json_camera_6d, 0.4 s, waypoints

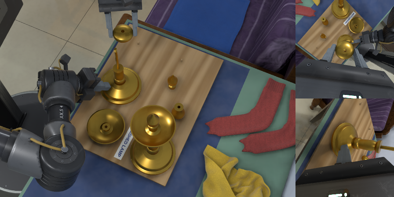R -131 -38 1309, 64 0 77, 61 -61 -50, 0. L -68 -183 1146, 4 78 63, -100 7 -2, 55. Camera 1983, -1 -45 -90
{"right": {"position": [-0.131, -0.038, 1.309], "rotation": [-0.473, -0.789, 0.393, 0.608, -0.614, -0.503], "gripper": 0.000}, "left": {"position": [-0.068, -0.183, 1.146], "rotation": [0.058, 0.626, -0.778, -0.998, 0.066, -0.021], "gripper": 0.055}}

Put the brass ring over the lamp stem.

{"right": {"position": [-0.131, -0.035, 1.314], "rotation": [-0.473, -0.789, 0.393, 0.615, -0.614, -0.494], "gripper": 0.000}, "left": {"position": [-0.089, -0.151, 1.133], "rotation": [0.058, 0.625, -0.779, -0.998, 0.062, -0.024], "gripper": 0.045}}
